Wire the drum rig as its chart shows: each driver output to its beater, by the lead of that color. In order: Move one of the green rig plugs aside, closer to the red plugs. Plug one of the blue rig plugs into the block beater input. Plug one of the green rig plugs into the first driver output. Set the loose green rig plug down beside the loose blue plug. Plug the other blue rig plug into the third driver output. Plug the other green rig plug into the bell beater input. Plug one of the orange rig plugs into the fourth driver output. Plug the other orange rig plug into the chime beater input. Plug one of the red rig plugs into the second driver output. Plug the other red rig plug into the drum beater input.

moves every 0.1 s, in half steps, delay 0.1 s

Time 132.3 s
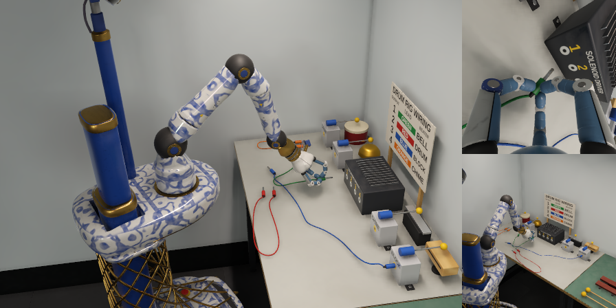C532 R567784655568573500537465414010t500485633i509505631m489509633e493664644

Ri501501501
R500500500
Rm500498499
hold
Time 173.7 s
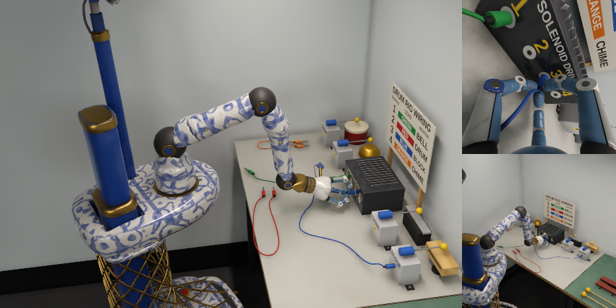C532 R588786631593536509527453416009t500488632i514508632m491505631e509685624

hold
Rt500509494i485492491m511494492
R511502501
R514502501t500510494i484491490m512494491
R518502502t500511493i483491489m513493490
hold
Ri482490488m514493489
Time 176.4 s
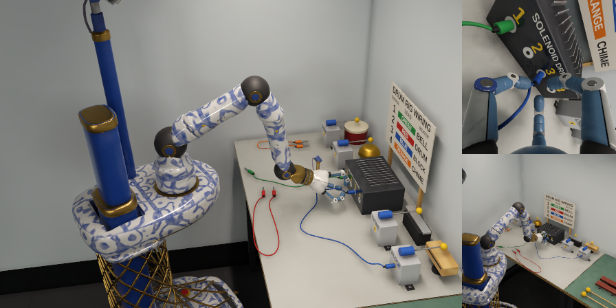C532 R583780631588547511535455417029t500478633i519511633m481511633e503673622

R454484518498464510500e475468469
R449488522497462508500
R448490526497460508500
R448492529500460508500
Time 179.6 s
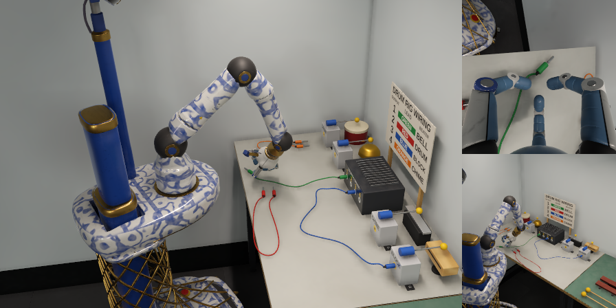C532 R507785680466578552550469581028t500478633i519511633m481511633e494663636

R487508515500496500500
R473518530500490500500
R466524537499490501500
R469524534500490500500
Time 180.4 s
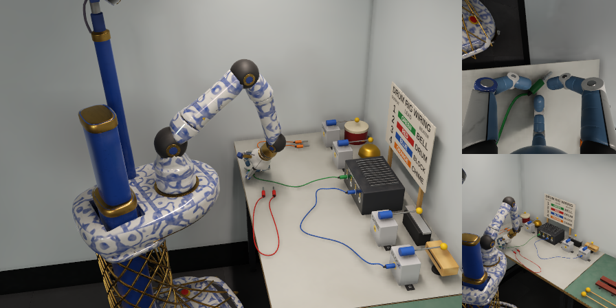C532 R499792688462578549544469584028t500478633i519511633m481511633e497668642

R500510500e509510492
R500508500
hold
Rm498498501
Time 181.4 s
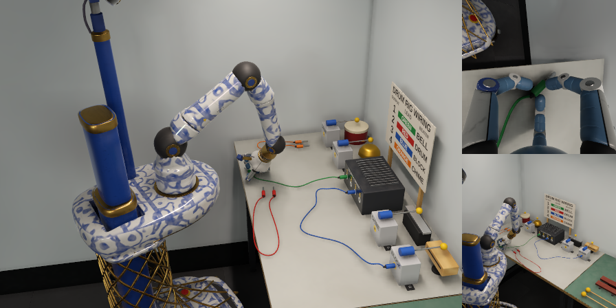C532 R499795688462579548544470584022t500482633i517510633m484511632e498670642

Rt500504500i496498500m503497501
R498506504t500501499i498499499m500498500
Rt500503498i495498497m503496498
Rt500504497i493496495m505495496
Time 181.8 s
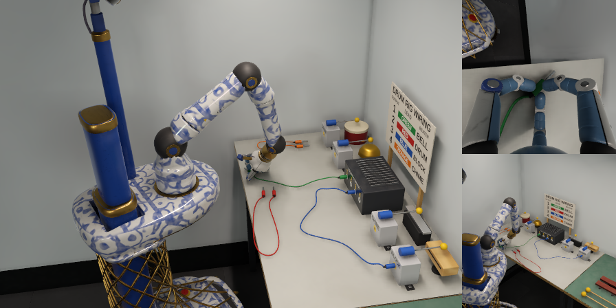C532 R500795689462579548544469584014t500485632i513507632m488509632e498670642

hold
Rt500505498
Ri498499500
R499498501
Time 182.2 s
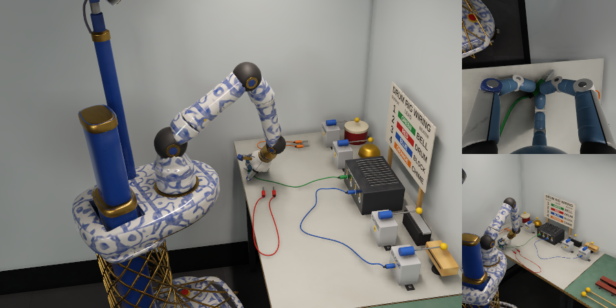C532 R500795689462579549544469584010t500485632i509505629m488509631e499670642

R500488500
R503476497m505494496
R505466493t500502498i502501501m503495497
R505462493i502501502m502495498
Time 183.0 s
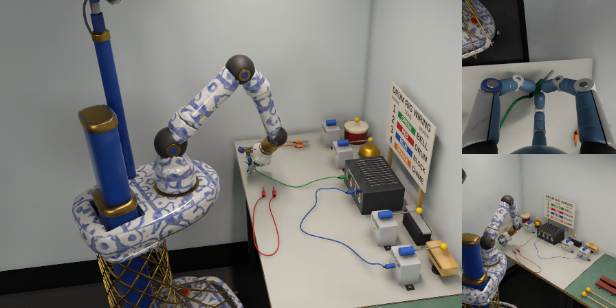C532 R501785688462579549544469584012t500485632i511506632m488508632e493663641

Rt500502499
hold
R500500500501502501500
R503494500501512501500
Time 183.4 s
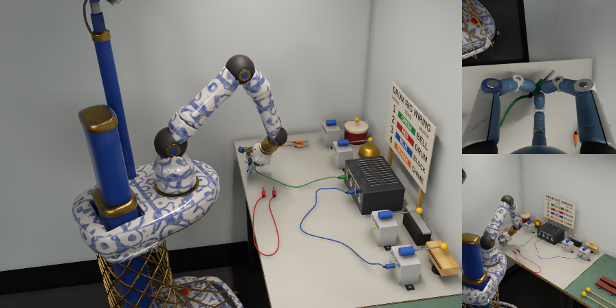C532 R501786688462578549544469584012t500485632i510506631m488508632e493663641

R506488500501522501500
R508486500506530503500
R511488501508534503500
R517490501508536503500
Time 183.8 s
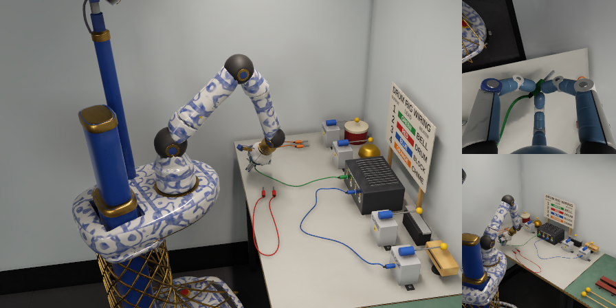C532 R502784688468577555556468577012t500485632i510506631m488508632e492661638

R517492501508538503500e503496459
R518492502508538503500
R520492501510538502500m503497498
R521494502510538502500m502498498
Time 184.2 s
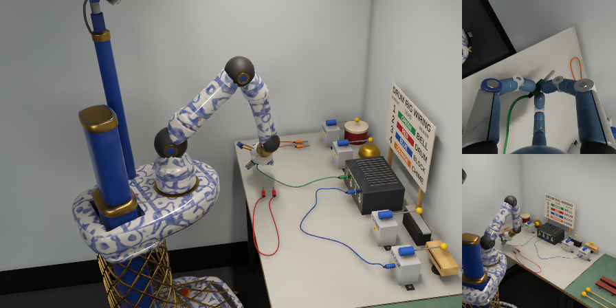C532 R507781689485572568577466554012t500485632i510506631m488508632e493660631

R521496502511536501500m503497498
R521496502511536501500
R522496504510538499500i499499499m503497497
R522496504509538498500t500503498i498499499m504496497
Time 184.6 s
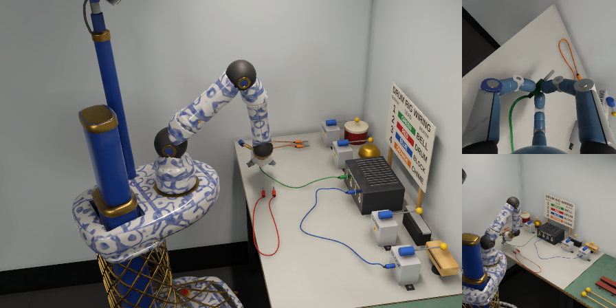C532 R512780690504566575589463528012t500485632i510506631m488508632e494661625

R524496505509538498500i499499499m503497497
R527496506509538498500i499499499m504496497
R528496504507538496500t500504498i498499499m504496496
R531496504506538497500m505495496
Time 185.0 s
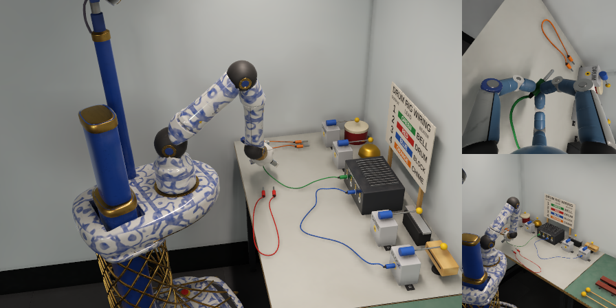C532 R518779691525561575592461501011t500485632i509505630m488509632e494662625

R532498506506538497500t500505497i497499499m506495495
R534498507504540496500i498499499
R536498507503540494500
R539496508502540496500t500504497i499499500
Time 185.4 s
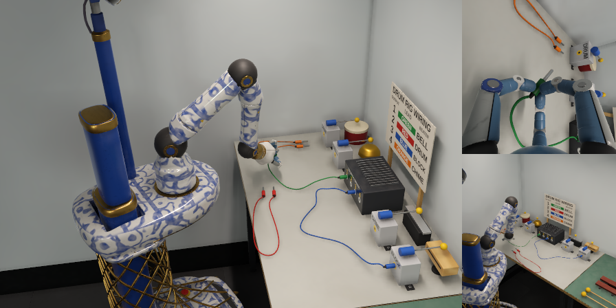C532 R526779692546558567588460474010t500486632i508505629m488509632e495663631

R543496509502540496500
R548496511500540497500i500500501m504494496
R552498512497538500500
R560498513497538503500t500504498
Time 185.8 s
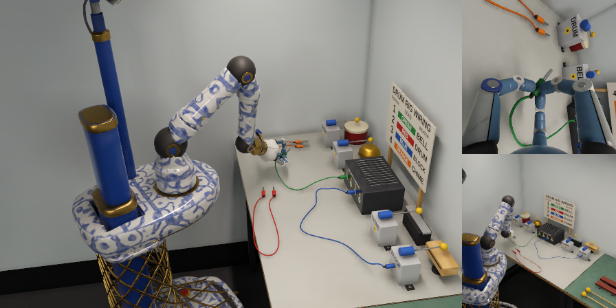C532 R534778693562556554578459453010t500486632i508505629m489509632e494664640

R567498515494538505500
R573500515492538510500
R577500517492536515500t500503498
R586500517492534518500i501501501m503495497
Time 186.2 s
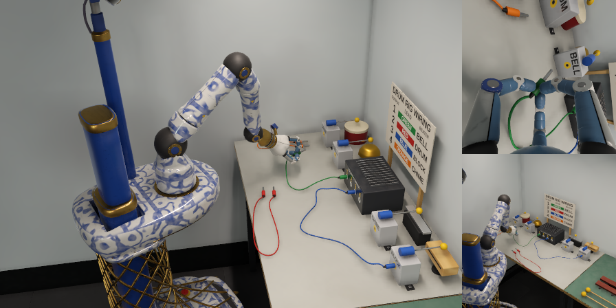C532 R550779695572562531563461433010t500485632i509505630m488509632e491664649

R588502517492532521500
R581504515495532518500
R570504515496528514500
R552502512498522507500
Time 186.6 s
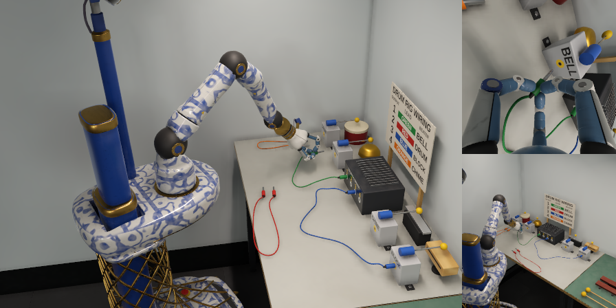C532 R566780697567572514553466423011t500485632i509506631m488508632e488667661

R533498513500516503500i499499499
R518498505500510500500
R508498503i500500499m503496497
Rt500502499i501500501
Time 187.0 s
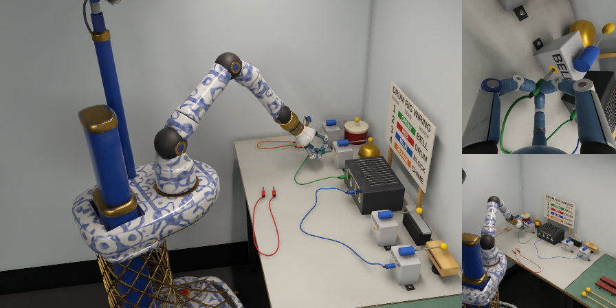C532 R573781698565575506545467417010t500485632i509505630m488508632e483672673

hold
Rt500501499i501501501m501497498
hold
hold
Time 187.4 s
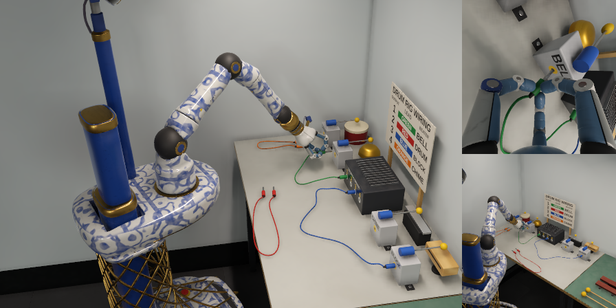C532 R573781698566575506545467417011t500485632i510506631m488508632e483673673

R503514494500502494500m502497498
R505524490499504490500t500502499
R509520495500502492500i499499499
R511506498i500500499
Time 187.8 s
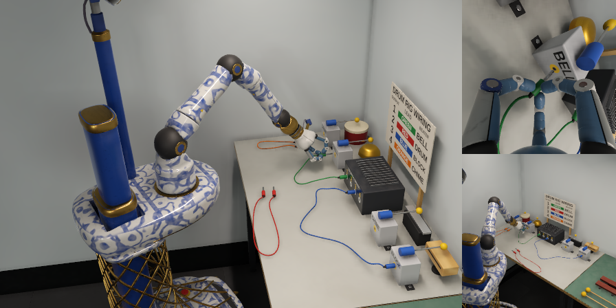C532 R574784697569572504542465416012t500485632i510506631m488508632e484675673

R510502499
R510502499
R510502499
R510498499
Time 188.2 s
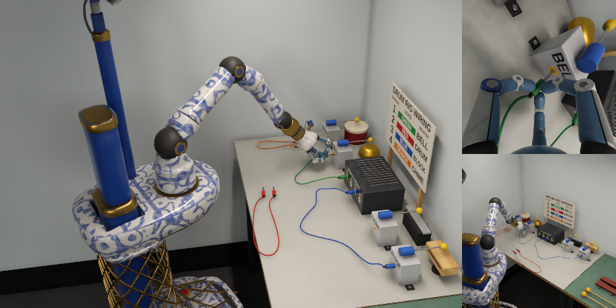C532 R576785697569572505542465416012t500485632i510506630m488508632e486676673

R507498502
hold
hold
hold
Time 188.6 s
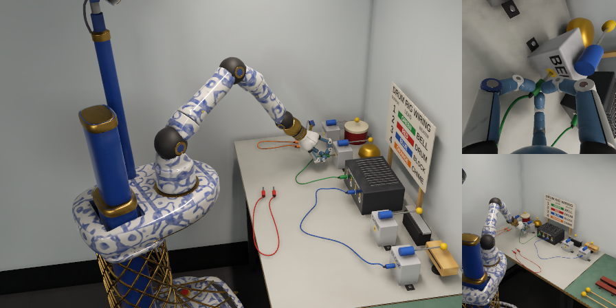C532 R578785697569572505542465416012t500485632i510506630m488508632e486677673

R504498499
R508500500m502498498
R508500500t500501500m501499500
Rt500499500m499500500
Rt500498500i501501500m499501500
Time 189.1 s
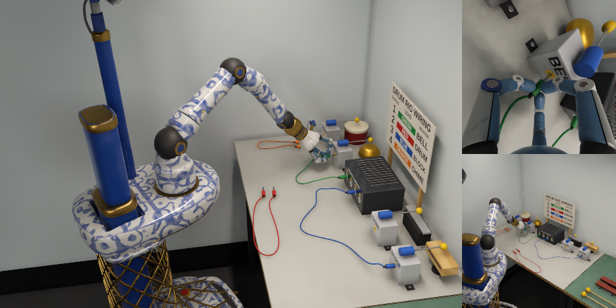C532 R579785697569572505542465416012t500485632i510506630m487508632e487678674

Rt500497500i502501500m498501500
R500500500t500498500
R499500499500500497500t500498500i504502501m498501500
R497504497501500486500t500498500i504502501m498501500
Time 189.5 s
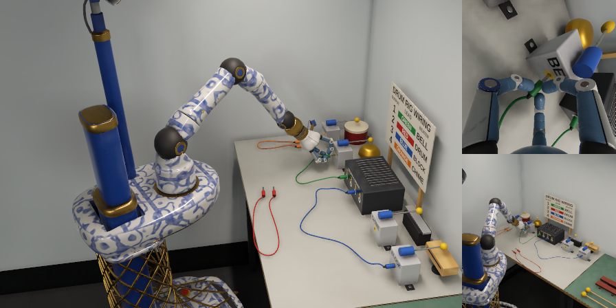C532 R579785697569572505542465416016t500482632i511507630m486509632e487678674

R497506497501498472500t500498500i505503502m497501500
R499506501503496465500t500497501i505503502m496501501
R498506504505496463500t500497500
R496508501503496462500t500498500
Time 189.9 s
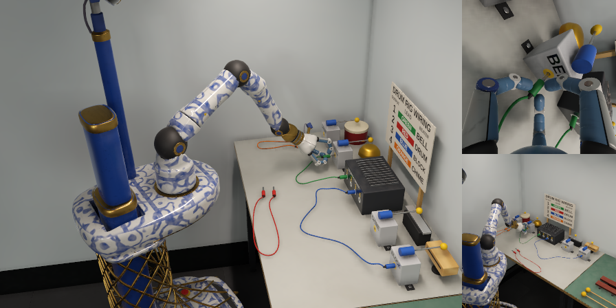C532 R579785697580559506536459416023t500480632i516510632m483510632e491680671

R496506498503496462500
R497504500503498473500
R497502500502498485500
R499502499
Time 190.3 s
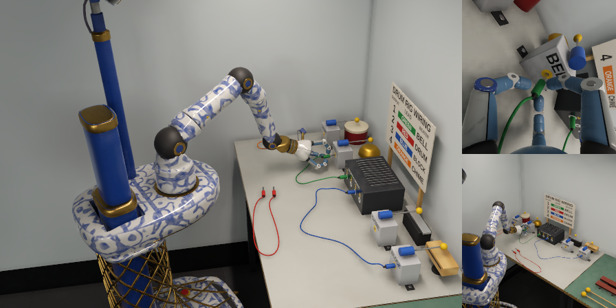C532 R579786697592539509527454416027t500478632i518511633m481511633e493688673

R499500499500500497500
hold
R500500500
hold
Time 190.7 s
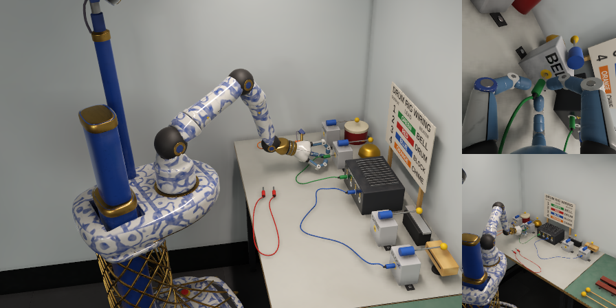C532 R579786697593536509526453415027t500478632i518511633m481511633e493689674

hold
R496500501
R491500502t500501500m501500500
R487502501i499499500
R485502498
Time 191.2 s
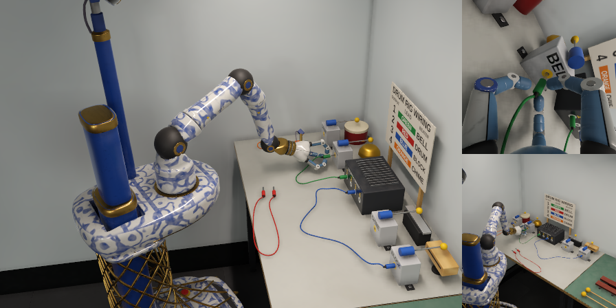C532 R578786697593536509526453415027t500478632i518511633m481511633e493689674

R487500498t500501500
hold
hold
Rt500502500i498499500m502498500
Rt500508500i496498500m504497500
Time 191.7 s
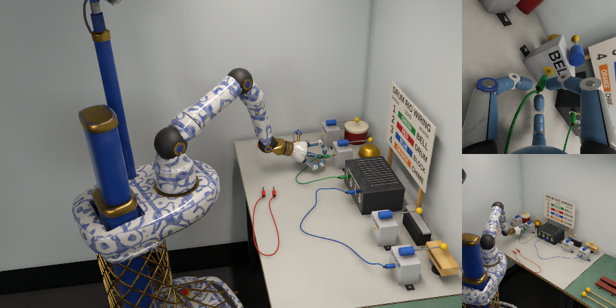C532 R575786697593536509526453415025t500480632i518510633m482511633e492688675

Rt500504500i496498500m504497500
Rt500504500i496498500m505498500
Rt500503500i496497500m505498500
Ri496497500m505498500
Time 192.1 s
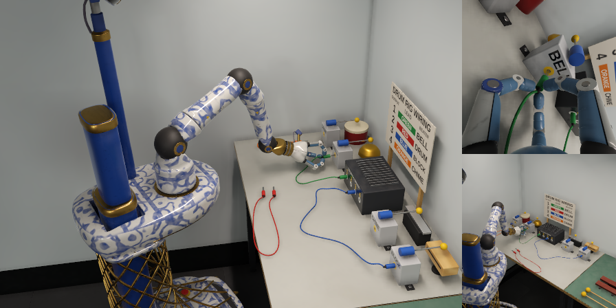C532 R575786697593536509526453415014t500485632i513508633m487508633e492688675

Rt500501499i498499498m502499498
Rt500503498i495497497m505497497
Ri494497496m506497496
R500498497t500504498i494497497m506496496
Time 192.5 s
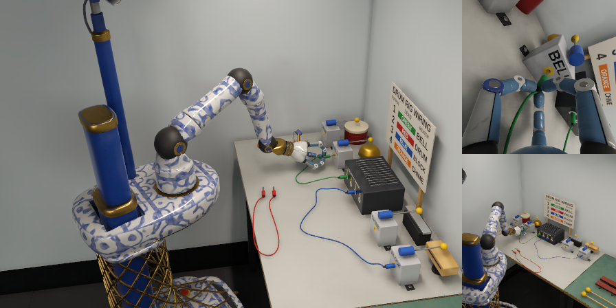C532 R575786697593536509526453415010t500487632i511506632m489506633e492688675

R500494497t500504498i493496496m507496496
R503494497m508496495
R504494499t500505497i492496495m509496494
R508496500i491495494m510495493
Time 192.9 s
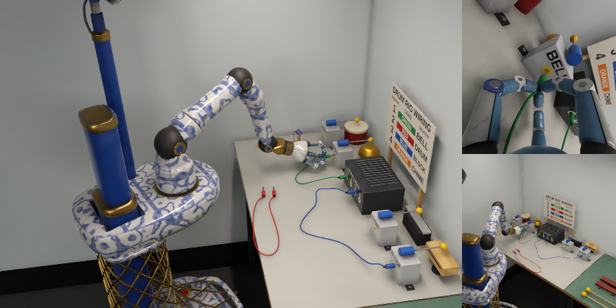C532 R576785696593536509526453415009t500488632i511506632m489506633e492688674

R514500501t500506496
R511500501t500507496i490495494m511495492
Ri490494493m512494491
Rt500508495i489494493m513494491
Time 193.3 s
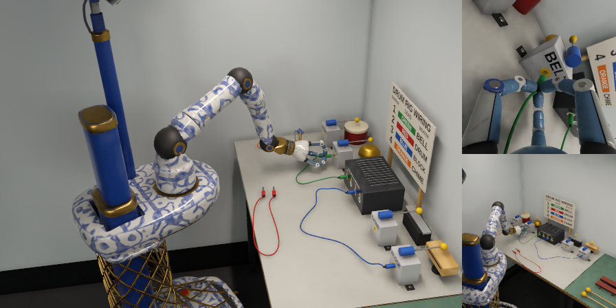C532 R577785697593536509526453415009t500488632i510506632m488505633e492688674

hold
R506502500
R511502501m512494491
R520500501i490495493
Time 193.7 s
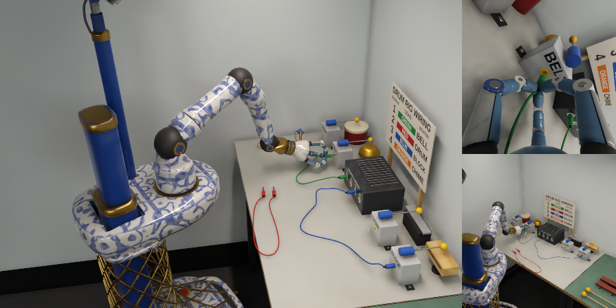C532 R577785696593536509526453415008t500488632i510505632m488505633e493688674

R525500501m512495492
R531500502
R531500502t500509495i489494493m514494491
R527502503t500510494i487493491m516493489
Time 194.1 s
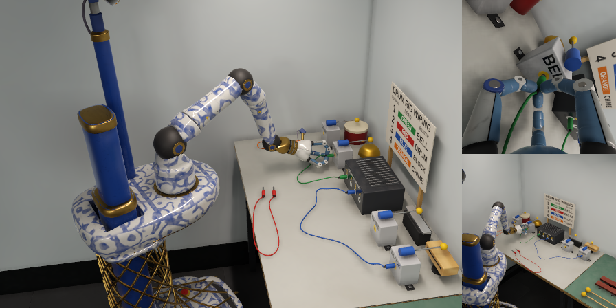C532 R580785697593536509526453416008t500488632i510505631m488505632e493688673

R517502501
R516502499
hold
hold
R508500500
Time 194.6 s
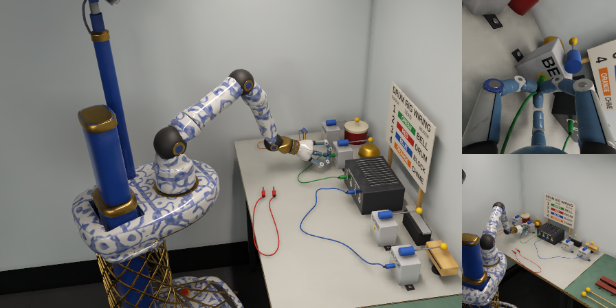C532 R581785697593536509526453416009t500488632i510505631m488505632e494689673

R503500500
R500500500
R499500499m515493489
R499502499t500507495i491495494m511495492
R499502499t500501498i498499498m504500497
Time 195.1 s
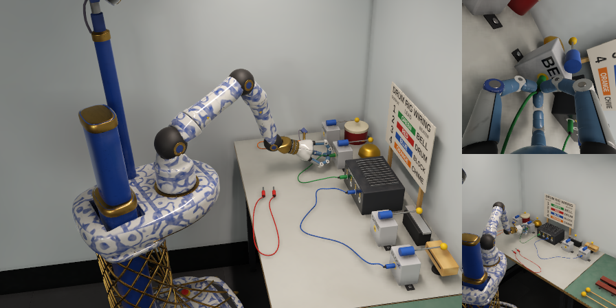C532 R581785697593535509526453415008t500488632i510505632m488505633e493689673

Rt500497500i503502501m498503499
Rt500496500i504503501
Ri504503501m497503500
R497498500t500497501m497502501
R494494500t500494500i506504500m494503501
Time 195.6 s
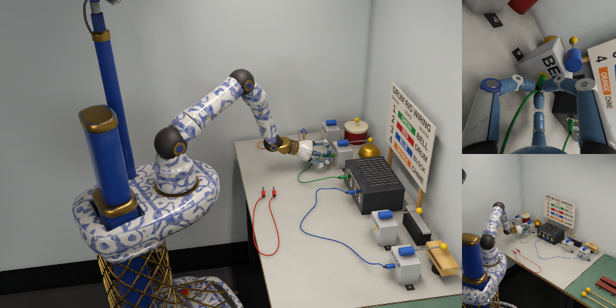C532 R581785697593536509526453415015t500484632i513508632m487508632e494689673

R492486500500500506500i505503500
R486474499498500515500m496502500
R476464500496500522500
R460460509497502524500
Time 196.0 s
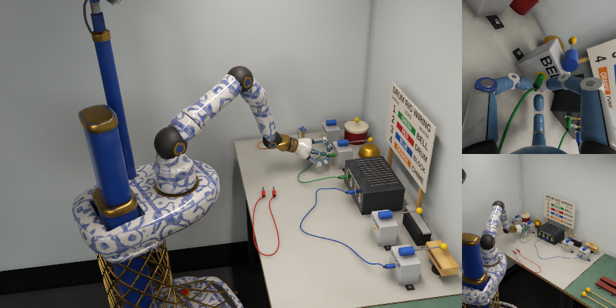C532 R579782697591540509529454416027t500478633i518511633m482510633e492684672

R446462524499502523500
R435470548499504520500
R430480569498504518500
R431490584498504518500
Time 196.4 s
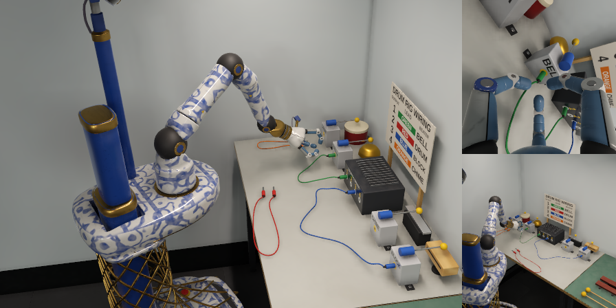C532 R568775702584554508535458416028t500478632i519511633m481511633e483671672

R435500589498504518500
R439510590499506520500
R443518589499508520500
R452528578499508520500
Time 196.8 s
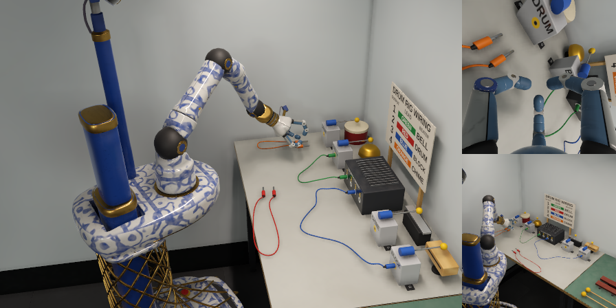C532 R554775720576565505537462415028t500478632i519511633m481511633e474671679

R464534559499506520500
R480530534501504516500
R492522515501502510500
R497512503500500506500
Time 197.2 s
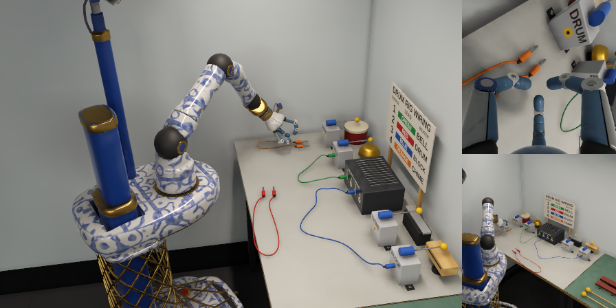C532 R546782733567574501538467414028t500478632i519511633m481511633e476677683

hold
hold
hold
hold
R518508502500498500500
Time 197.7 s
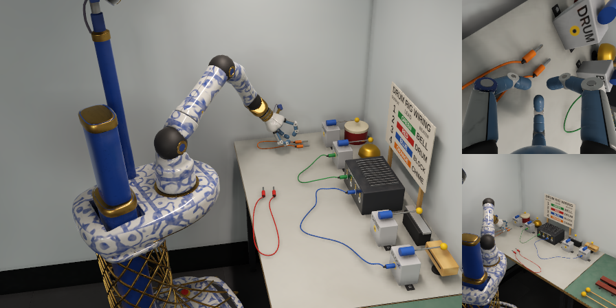C532 R545784734565576500539467414028t500478632i519511633m481511633e477678683

R535520503500496500500
R544526501501496501500
R541526501501494501500
R528528501
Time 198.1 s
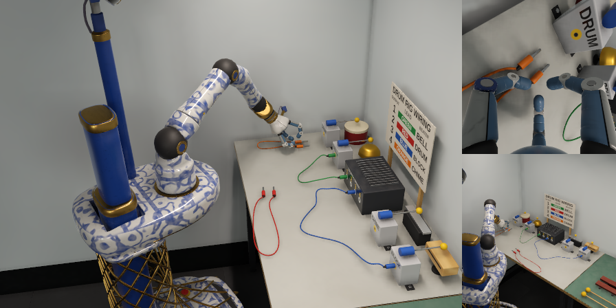C532 R551787734565576502540468415028t500478632i519511633m481511633e481683683

R518530502
R508524500501500499500
R501518499
R500510500
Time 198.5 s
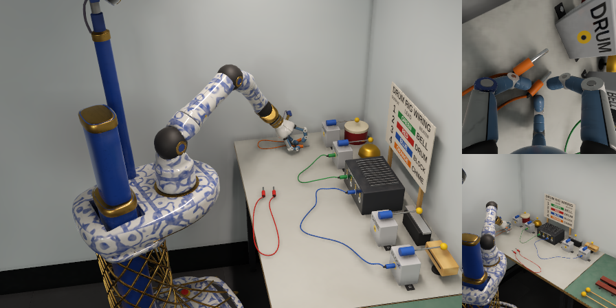C532 R556793734564577503542468415028t500478632i519511633m481511633e484688683

hold
R500508500t500499501
hold
Rt500498501
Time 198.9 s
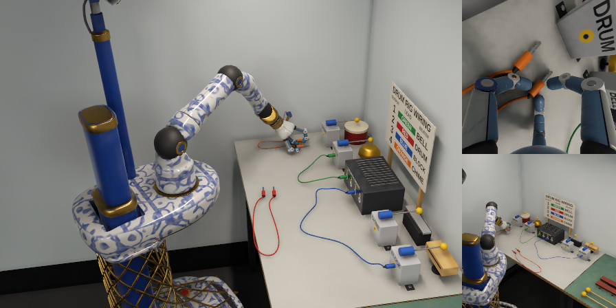C532 R556793734564576504542469415027t500479632i519511633m481511632e484689684

hold
Rt500502501i498499500m502498500
Rt500504501i496497500m504497500
R500506500t500504501
Rt500504500i496497500m504497500
Rt500504500i496498500m504497500
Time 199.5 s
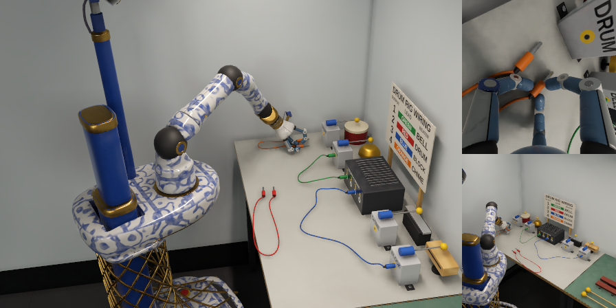C532 R556794735564577504542469415022t500482632i517510633m484510632e484689684

Rt500501499i497499498m502498499
Rt500503498i495497497m504497497
Rt500504497i493496495m506496495
hold
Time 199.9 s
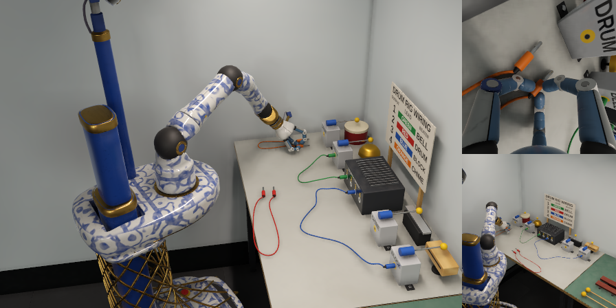C532 R556794734564576504542469415014t500485632i512507631m487508632e484689684

Rt500505498i496498498m505495496
Rm505494497
Ri499500501
hold
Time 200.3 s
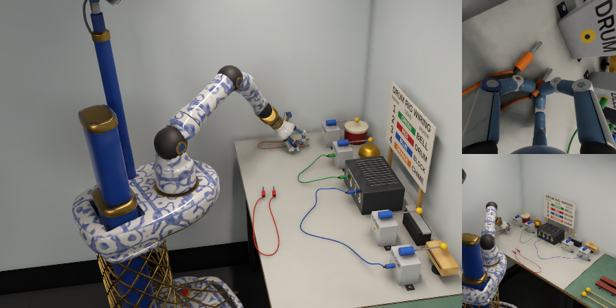C532 R556794734564576504542469415009t500485632i507504628m489509632e484689684

hold
Rt500504498i501501501m503494497
Rt500503498i502501502m502494497
Ri503502502m501494497
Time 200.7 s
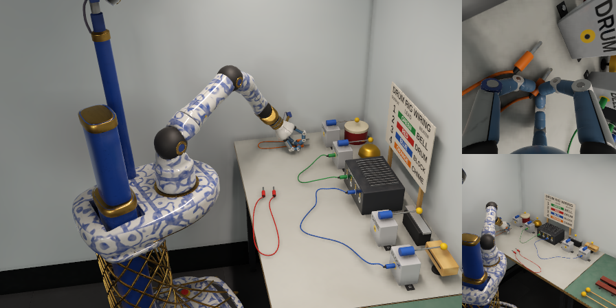C532 R556794734564576504542468415009t500485632i507504629m489509632e484689684

R499496499t500502499m500495498
R496486498
R494472500
R492464500m502497498
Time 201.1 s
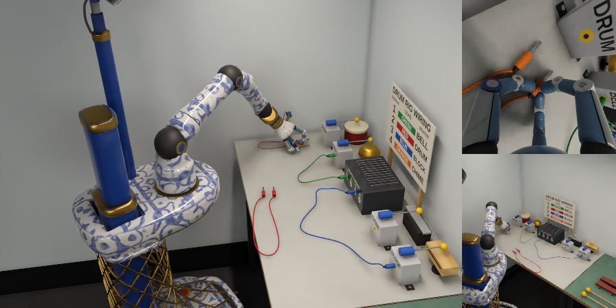C532 R555793734565576503542468415012t500485633i510506630m487508633e483688683

R493464498
R494464500
R496476498
hold
